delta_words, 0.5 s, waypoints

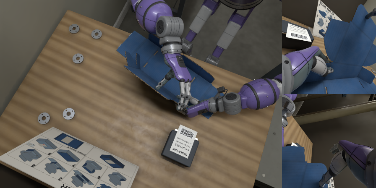R 92 710 208, -37 63 -69, 64 -36 -67, 96, tips 14 -12 123, 21 106 124, 4 106 125, -12 107 122. L 154 944 265, -66 45 60, 65 -7 76, 0, tips 17 -40 124, 22 -53 126, 4 -49 124, -12 -45 121. Base. Camera 1792, -1 96 29, 100 1 0

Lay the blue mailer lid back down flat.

R left 29 down 22 near 34 tipnear 1 cw 2t501500500m500499500r500499500 L right 1 down 6 away 3 tipaway 0t495472486i496526488m501504497r500502499
